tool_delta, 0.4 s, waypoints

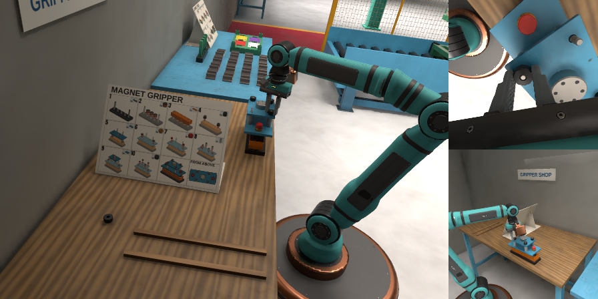R 249 578 1283, 1 100 1, -87 0 49, 24. Base. Camera 745, 6 52 85, 99 -11 0

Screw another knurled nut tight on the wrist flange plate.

R500500500500500507476 B500500500
